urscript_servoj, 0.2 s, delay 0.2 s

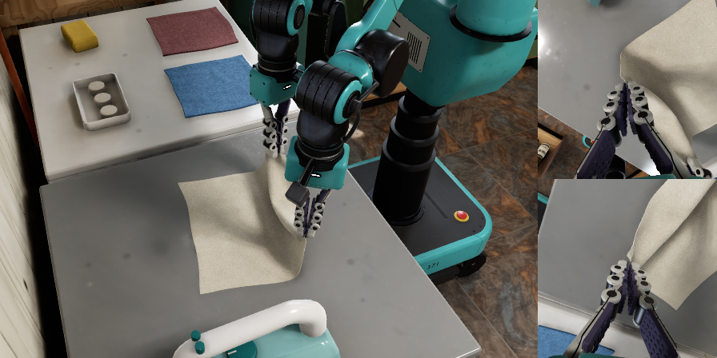R joints -40 64 117 2 85 112, 586 298 85, 4 8 -100, 95 30 6, 2. L joints 29 54 127 2 88 27, 614 491 84, 4 -1 -100, 83 -56 4, 1. Torso joints 238. Camera 895 984 746, -28 -65 -70, -92 39 1
servoj([-0.6958, 1.1099, 2.0456, 0.0373, 1.4874, 1.9616]) # right
rq_move(252) # right
servoj([0.5030, 0.9512, 2.2175, 0.0297, 1.5327, 0.4768]) # left
rq_move(252) # left
set_torso([0.238])

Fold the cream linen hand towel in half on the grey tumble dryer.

servoj([-0.6498, 1.0909, 1.9907, 0.0474, 1.4041, 2.2296]) # right
rq_move(255) # right
servoj([0.4696, 0.9599, 2.1191, 0.0412, 1.4809, 0.8310]) # left
rq_move(255) # left
